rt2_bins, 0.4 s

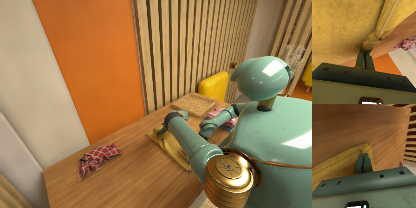R 347 33 786, 0 70 -72, 0 72 70, 4. L 631 -5 793, 54 44 -71, 0 85 53, 4. Base. Camera 37 504 1477, 67 -55 -50, -66 -75 -6

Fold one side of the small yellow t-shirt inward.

0 128 131 131 128 128 128 194 128 131 131 128 128 128 196 128 128 128
